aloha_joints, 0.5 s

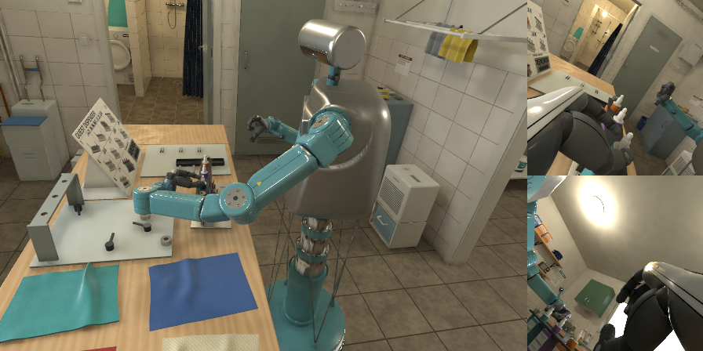R joints -13 13 23 119 121 -74 -76, 332 -189 204, 40 84 -37, 16 33 93, 22, tips 17 21 106, 17 72 108, 6 44 74. L joints 52 32 -45 54 129 -94 -20, 440 159 162, -77 -58 -28, -59 81 -5, 12, tips 15 -27 124, 15 -66 125, 7 -43 74. Torso joints 391. Base. Camera 143 1079 740, 7 -87 -49, -99 -13 8
[0.908, 0.557, -0.788, 0.937, 2.259, -1.636, -0.347, 0.13, 0.015, -0.027, 0.124, 0.015, -0.066, 0.125, 0.007, -0.043, 0.074, -0.228, 0.234, 0.399, 2.075, 2.108, -1.289, -1.334, 0.23, 0.017, 0.021, 0.106, 0.017, 0.072, 0.108, 0.006, 0.044, 0.074, 0.391, 0.000, 0.000, 0.000]

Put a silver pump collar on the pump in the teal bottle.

[0.996, 0.676, -0.838, 1.017, 2.184, -1.547, -0.331, 0.18, 0.015, -0.024, 0.124, 0.015, -0.069, 0.125, 0.006, -0.043, 0.074, -0.228, 0.235, 0.400, 2.076, 2.109, -1.288, -1.332, 0.23, 0.017, 0.021, 0.106, 0.017, 0.073, 0.108, 0.006, 0.044, 0.074, 0.391, 0.000, 0.000, 0.000]
